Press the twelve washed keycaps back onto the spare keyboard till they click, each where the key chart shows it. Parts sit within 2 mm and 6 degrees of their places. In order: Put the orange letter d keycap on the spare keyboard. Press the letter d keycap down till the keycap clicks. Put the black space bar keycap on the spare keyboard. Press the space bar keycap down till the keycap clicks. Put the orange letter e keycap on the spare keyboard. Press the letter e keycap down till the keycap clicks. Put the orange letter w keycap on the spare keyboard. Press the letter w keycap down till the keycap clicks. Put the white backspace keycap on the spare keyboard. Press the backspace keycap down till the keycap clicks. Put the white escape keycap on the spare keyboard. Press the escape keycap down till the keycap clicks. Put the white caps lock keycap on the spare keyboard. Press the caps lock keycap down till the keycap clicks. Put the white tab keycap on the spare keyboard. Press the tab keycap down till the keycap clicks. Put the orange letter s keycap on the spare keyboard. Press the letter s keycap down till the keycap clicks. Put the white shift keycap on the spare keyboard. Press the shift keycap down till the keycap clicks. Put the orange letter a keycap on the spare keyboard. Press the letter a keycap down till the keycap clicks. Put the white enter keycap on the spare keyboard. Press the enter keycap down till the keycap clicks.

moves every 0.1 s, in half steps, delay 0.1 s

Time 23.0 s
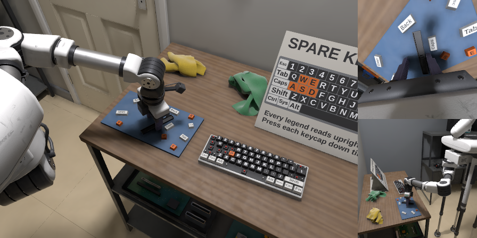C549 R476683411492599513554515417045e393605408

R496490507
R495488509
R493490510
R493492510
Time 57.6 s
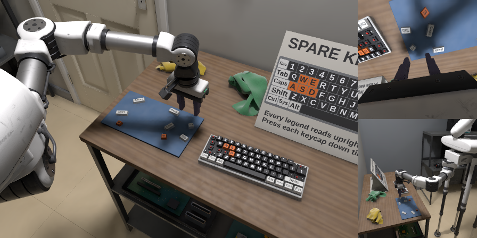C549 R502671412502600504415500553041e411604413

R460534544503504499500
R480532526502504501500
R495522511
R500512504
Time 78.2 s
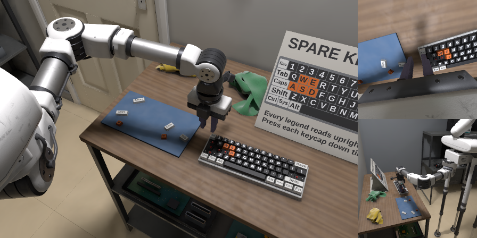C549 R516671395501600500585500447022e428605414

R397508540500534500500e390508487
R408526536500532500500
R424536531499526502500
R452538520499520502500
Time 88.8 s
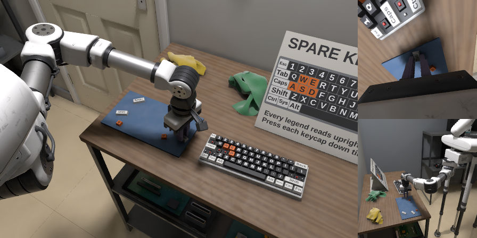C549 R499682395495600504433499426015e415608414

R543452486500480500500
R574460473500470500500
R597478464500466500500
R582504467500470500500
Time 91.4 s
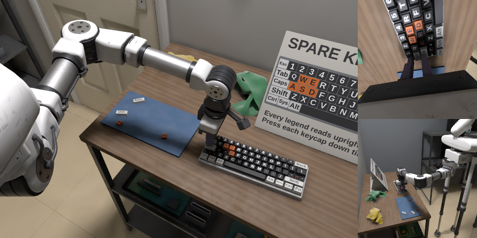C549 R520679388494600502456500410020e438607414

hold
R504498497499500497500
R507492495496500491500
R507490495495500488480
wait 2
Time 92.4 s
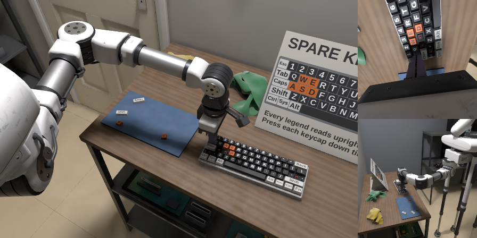C549 R521677387500600500456500410000e436608414

hold
R500502500
R500508500
R500512500
R500514500
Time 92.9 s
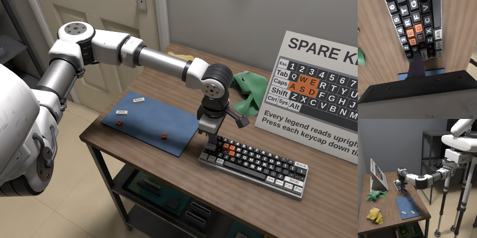C549 R521678387500600500456500410000e436609414

R500514500
R500516500
R500518500
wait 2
R500500500
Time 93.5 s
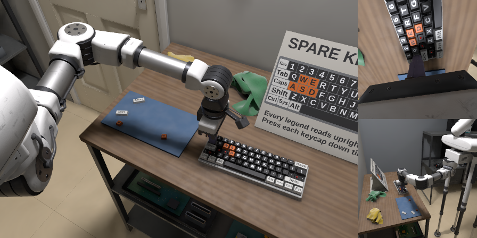C549 R521679387500600500456500410000e436609414

R497484501497500501522
R485466503500494500500
R468454506502486501500e468478502
R437462518501478503500e440482503
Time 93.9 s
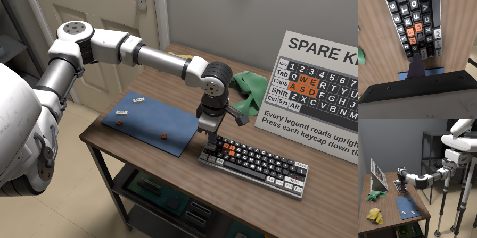C549 R520676387500600500457500410003e434607414

R410476526500472504500e412484500
R392490531502468505500e393484495
R386506530501468507500
R398520529501470507500
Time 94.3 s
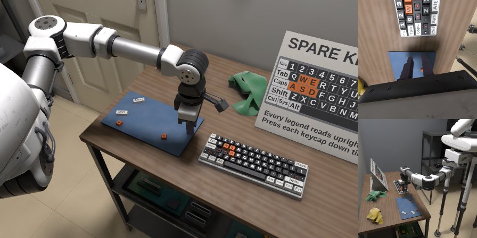C549 R503670392498600501475500403022e417604414

R414532524500474504500
R443538511500480504500
R470534505501486503500
R490524502
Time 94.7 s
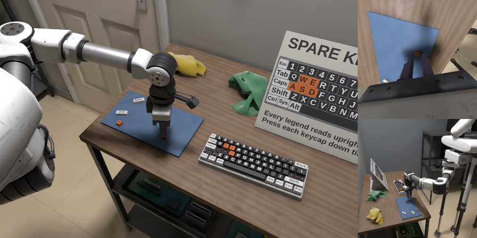C549 R484676396494600500495500400022e400605410

R496514500
hold
hold
hold
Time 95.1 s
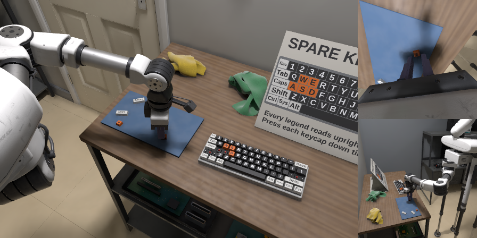C549 R483679396494600500497500400022e398606410

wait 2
R499508502500498500500
R499514502
R497516501
R499514502500500500496
R499510502
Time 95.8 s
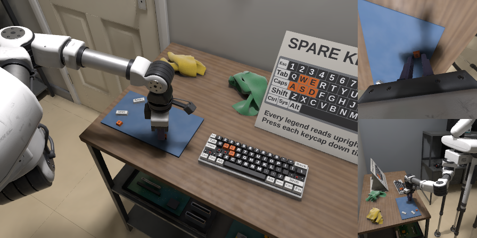C549 R483682396493600500498500400022e398607410

R500506500
R498502499500500500506
hold
R500500500500500500495
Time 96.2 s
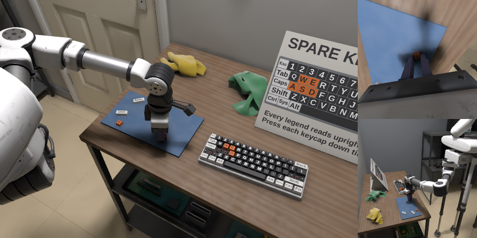C549 R482683397494600500498500400018e398608410

hold
hold
hold
R500490500
R502478501500502500500
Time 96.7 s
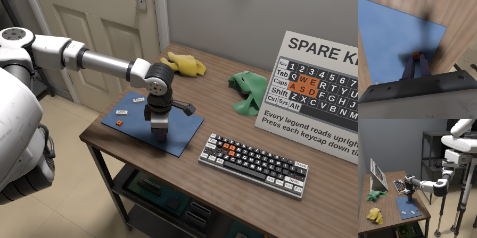C549 R482683397493600500498500400015e398608410

R507470499500516500500
R516466495500534500500
R536466487499556502500
R556468482500572500500
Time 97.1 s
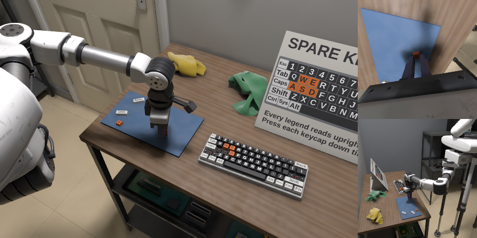C549 R484677396494600501486500401015e400604410

R568476476500578500500
R572482474500580500500
R573486472500582500500
R574488473500582500500e575504507
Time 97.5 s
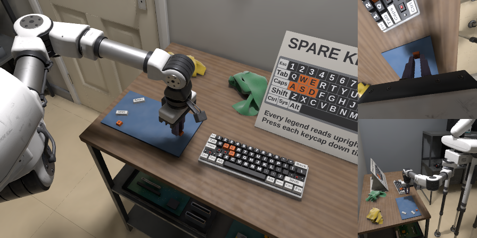C549 R498672391494600504435500424015e414601413

R574490473500582500500
R575494471500580500500
R577502472498580499500
R574508473498580499500
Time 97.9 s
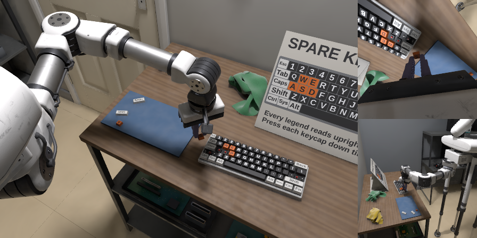C549 R514670385497600506403499474015e431602414

R566518475500576500500
R556522477501566498500
R539524486501550498500
R519524494500534500500
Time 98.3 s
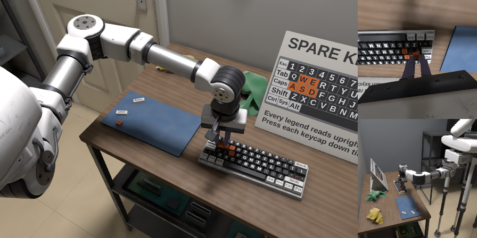C549 R528673380501600506404499529015e445604413

R506518496500518500500
R503512499
R500506500
hold
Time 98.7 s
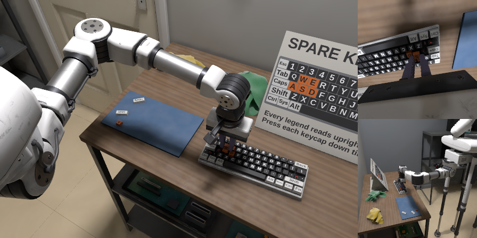C549 R531677379502600506410499544015e447606412

hold
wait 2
R498506499
R496510498
R498508499
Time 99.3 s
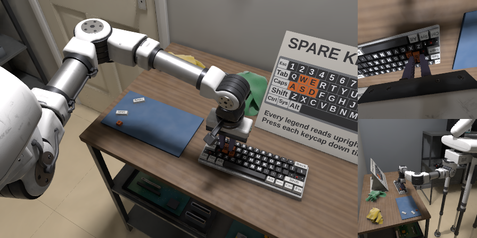C549 R530678379502600506410499544015e447606412

hold
hold
R501500498
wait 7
R499502502500500500505
hold
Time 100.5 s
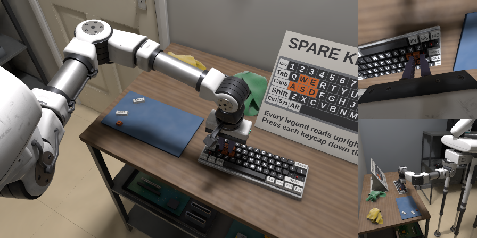C549 R530679379502600506410499544015e447607412

hold
hold
R501500498498500499500
R499496493492500503500
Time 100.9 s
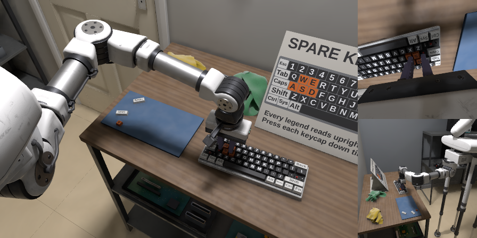C549 R530679379502600506410499544020e447607412

R495492488487500507500
R496494491
hold
hold
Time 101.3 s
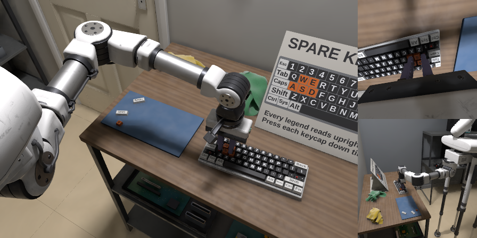C549 R530678377499600500410499544020e447608412

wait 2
R500500500498500499480
hold
R500498500500500500500
hold
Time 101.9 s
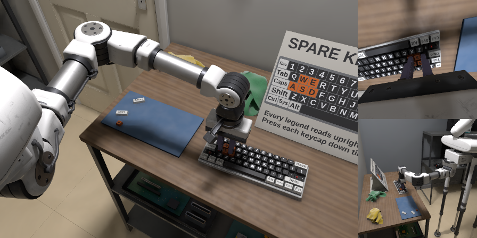C549 R530678377500600500410500544020e447608413

hold
hold
hold
hold
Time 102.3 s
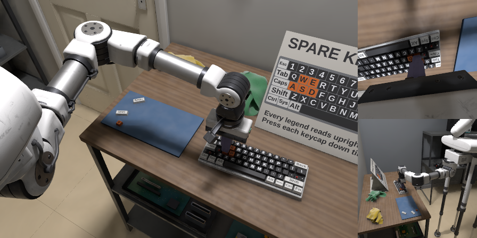C549 R530677377500600500410500544000e447608412

R500502500
R499506497
R499508497
R498506499
R499504502
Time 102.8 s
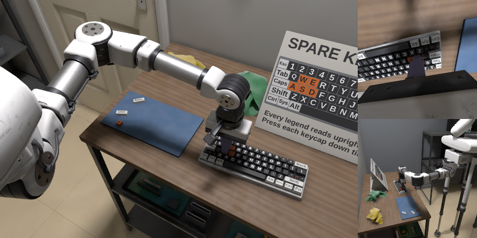C549 R529679377500600500410500544000e447608412

hold
R500502500500504500500
R500502500500508500500
R500504500500510500500
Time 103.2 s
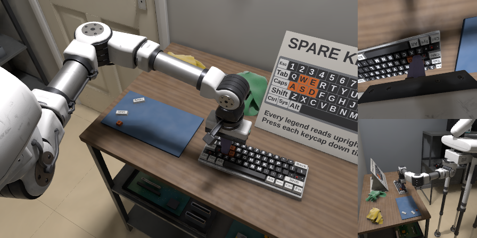C549 R529679377500600500411500546000e447608412

R500510500
R500514500
R500516500
R500516500
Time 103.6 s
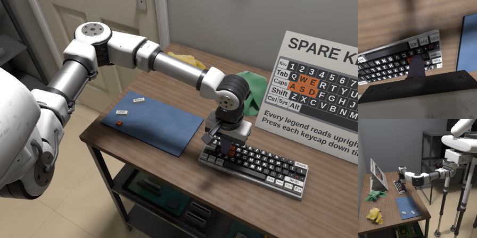C549 R529679377500600500413500549000e447608412

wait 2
R500500500
R496484503499498502540e495500502
R484470510500496500540e480490503
R466462519501494498540e461480507
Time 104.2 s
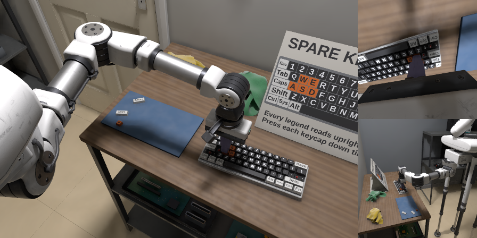C549 R529677377499600500412499548000e447608413

R439464536503490499540
R417470554503488499540
R404480561500486500533
R399488561500486500500
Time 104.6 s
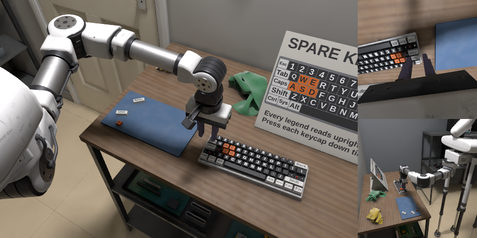C549 R514670386500600501409500541035e432604414

R399494561502486501500
R398498560504486500500
R397502562503486499500
R396506564502486501500e386504464
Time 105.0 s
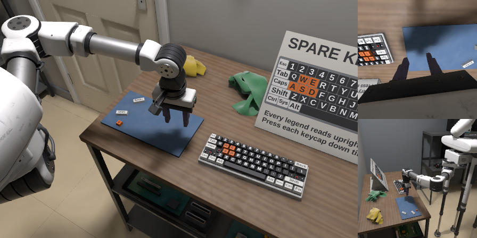C549 R492669398501600503405500531046e406601412

R398506565502486501500e396506458
R399508563502486501500
R397510562503486499500
R398514560504486500500
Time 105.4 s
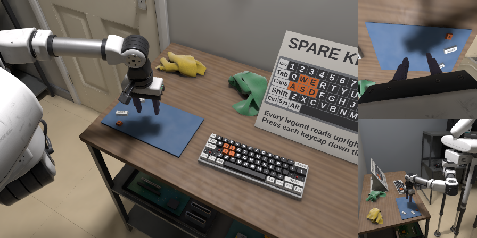C549 R470670412501600504402500521046e382602402

R407522556504486502500
R421530550502488501500
R444532535500492500500
R466528519502494501500
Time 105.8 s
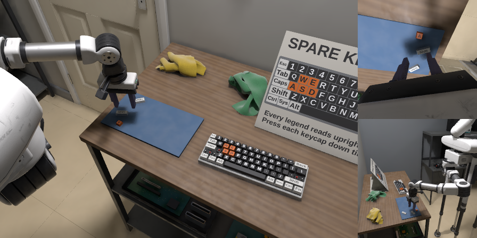C549 R451676423500600506401500512046e367603391

R485520508
R496512503
R500506500
hold
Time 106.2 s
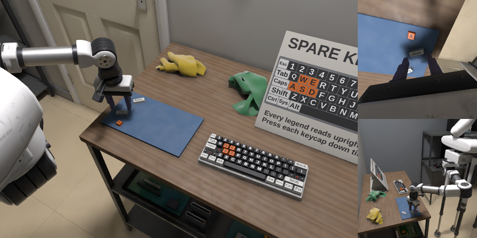C549 R448679424500600507401499510046e364605389

hold
R500500500
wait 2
R500508500
R499514497
R499516497
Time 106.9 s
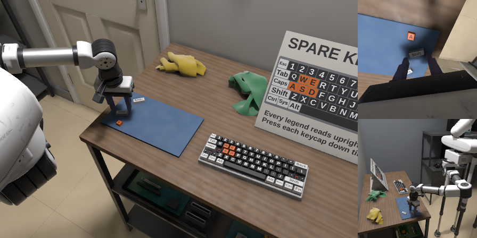C549 R448681424500600507401499510046e365605389

R500512500500500500496
R500508500
R500506500
R500502500500500500506
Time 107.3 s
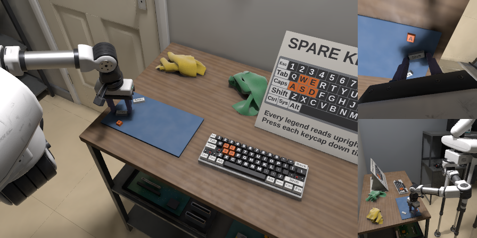C549 R448683424500600507401499510046e365607389

hold
R500500500500500500495
hold
hold
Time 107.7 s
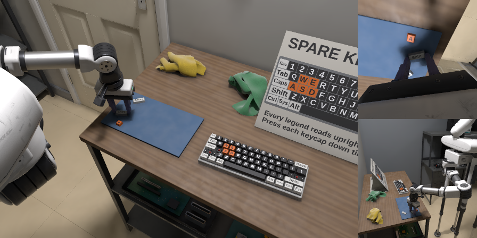C549 R448683424500600507401499510039e365607389

hold
R500490500e496504498
R501480498500496500500e497498496
R507474495500484500500
R520470488500468500500
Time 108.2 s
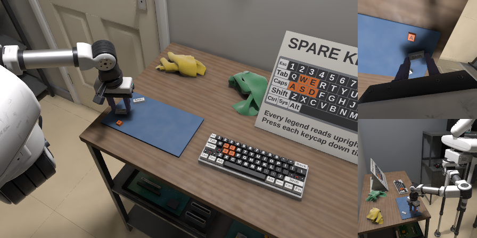C549 R448681424500600506400499508039e364607389

R539464475500448500500
R555468463500432500500
R564474454500424500500
R567480451500422500500
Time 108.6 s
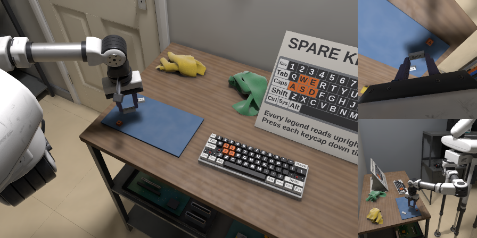C549 R458673418497600506406499467039e370604394

R570486450500422500500e565502544
R570490450500422500500
R570492450500422500500
R568494449501422498500
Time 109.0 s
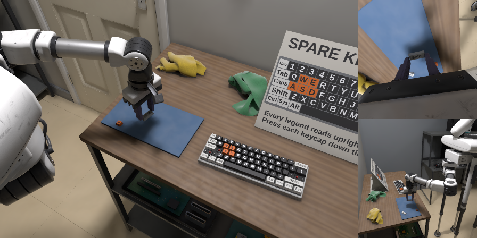C549 R473671408494600504439499421039e384603403

R569494448501422498500
R569494448500420500500
R571496449498420499500
R573498449499422497500
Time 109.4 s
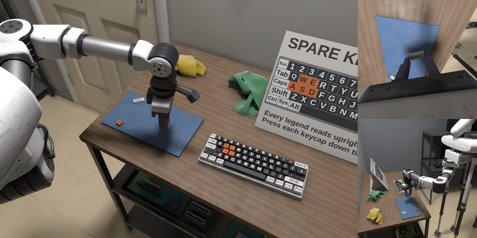C549 R488669397493600500493500400039e401603410

R571502449500422500500
R570506450500422500500
R570510450500422500500
R567512451500422500500e572516503
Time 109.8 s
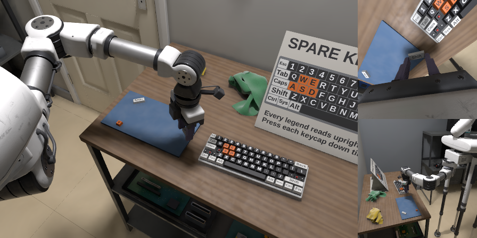C549 R503670387494600496548500412039e418603414

R563516456501428498500
R553520462501436498500
R535522475500452500500
R521522486500468500500
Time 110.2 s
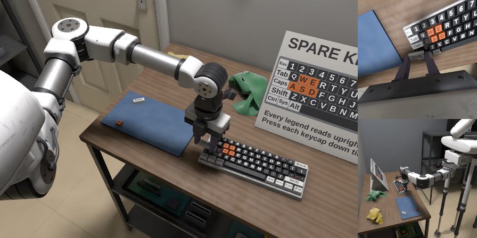C549 R515674378496600494585500447039e433606414

R510516494501482498500
R501512498
R498506499
R500502500
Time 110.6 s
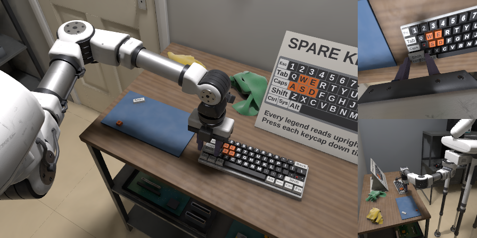C549 R517677377498600494590500457039e436608414

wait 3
R501502498
R503506499
R503508499
R501508498
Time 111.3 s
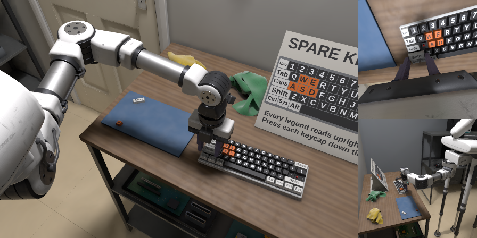C549 R517678377498600494590500456039e436608414

R501506498
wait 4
R500500500500500500505
hold
hold
hold
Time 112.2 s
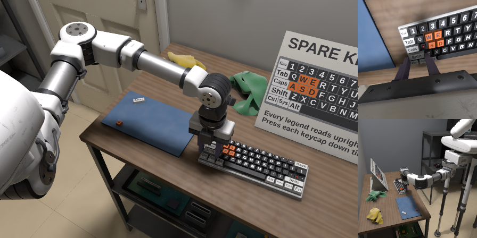C549 R517679376498600494590500456039e437609414

hold
hold
R503498504503500499500
R505492512509500496500
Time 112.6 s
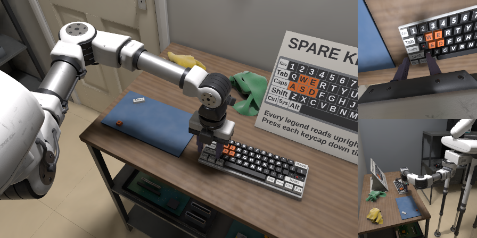C549 R517679376498600494590500456044e437609414

R505490512512500495460
R502494505506500496460
R500498500501500498460
hold
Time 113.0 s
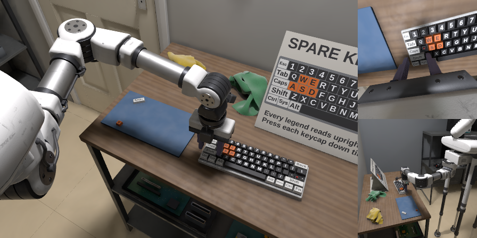C549 R518677378500600500590500456044e437606414

R500500500500500500467
hold
hold
hold
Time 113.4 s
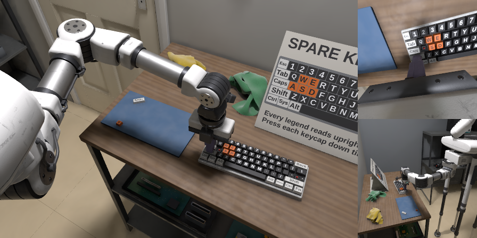C549 R518677378501600500590500456000e436607414

R500502500
R500508500
R500512500
R500514500
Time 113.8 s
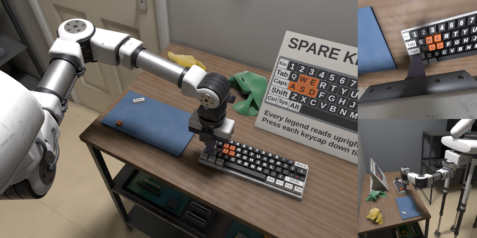C549 R518678378501600500590500456000e436607414

R501512498
R501516498
hold
hold
